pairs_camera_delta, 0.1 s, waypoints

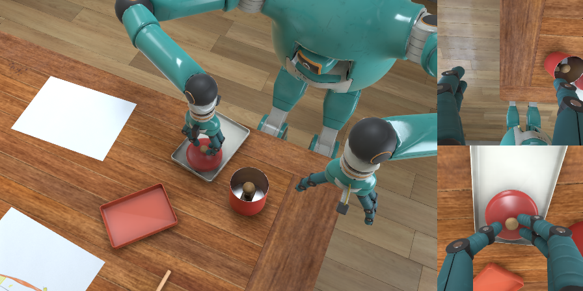R -41 -2 1150, -1 52 86, 91 37 -21, 23, tips 0 -20 146, 12 18 147, -12 21 147. L 238 112 879, -1 52 86, -91 -36 21, 126, tips 0 75 145, 12 -74 147, -12 -74 147. Camera 1042, 1 -52 -86

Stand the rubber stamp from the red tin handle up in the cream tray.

R: position x=+27 y=-7 z=-65 rotation rx=+0.0 ry=+0.4 rz=-0.2 grip=+3 thumb thumb_x=+0 thumb_y=-1 thumb_z=+0 index index_x=+0 index_y=+2 index_z=+0 middle middle_x=+0 middle_y=+0 middle_z=+0 | L: position x=+0 y=+0 z=+0
